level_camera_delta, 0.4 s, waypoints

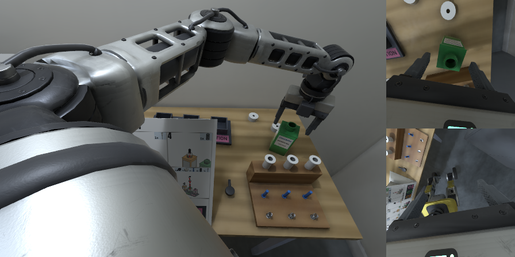R 291 129 -64, 0 100 0, 62 0 -78, 110. L 311 407 371, 1 100 0, 87 0 -49, 84. Base. Head 52 49. Camera 533, 0 75 66, 100 0 0

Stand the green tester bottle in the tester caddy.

L501530500 B500500500 E499500
